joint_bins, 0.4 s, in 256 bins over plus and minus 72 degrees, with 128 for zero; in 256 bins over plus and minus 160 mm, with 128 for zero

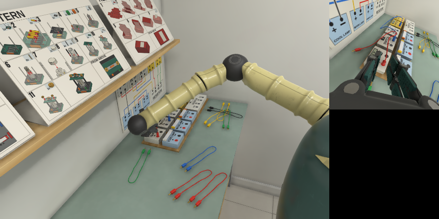R joints 106 1 62 82 70 99 130, 858 63 954, 49 -63 -60, -79 -61 1, 26. Torso joints 604. Base. Camera 14 616 1647, 69 -52 -51, -63 -77 -6

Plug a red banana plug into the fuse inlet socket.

119 129 142 96 148 124 122 71 128 128 128 128
